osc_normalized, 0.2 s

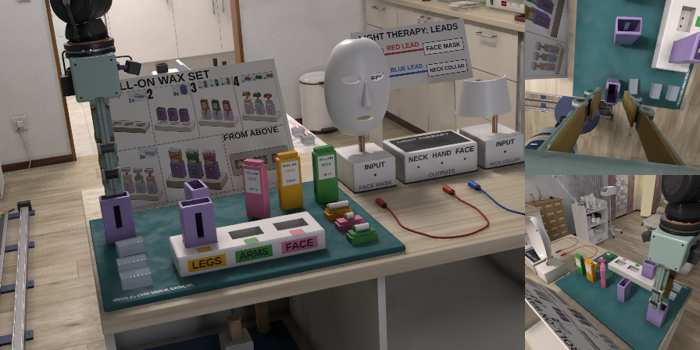R 494 -306 142, 0 -2 -100, 0 -100 2, 52. Camera 445 -1718 609, 22 92 -33, 96 -27 -8

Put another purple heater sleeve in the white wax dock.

[-0.001, 0.004, -0.010, 0.008, -0.005, 0.000, 0.41]
